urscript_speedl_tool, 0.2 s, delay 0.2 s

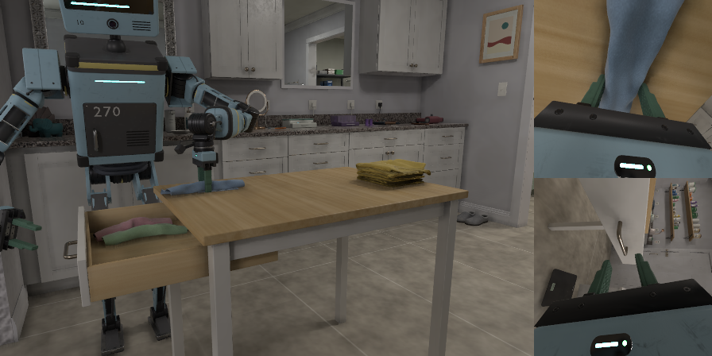R -621 319 902, 95 20 -23, 23 -97 13, 42. L -209 244 1169, 0 100 0, -46 0 89, 57. Base. Camera 1017, 0 18 98, 100 1 0

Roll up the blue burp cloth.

speedl(in_tool([0.000, 0.000, 0.000, 0.00, 0.00, 0.00]), a=5) # right
rq_move(158) # right
speedl(in_tool([0.000, 0.000, 0.000, 0.00, 0.00, 0.00]), a=5) # left
rq_move(134) # left
set_base([0.000, 0.000, 0.00])
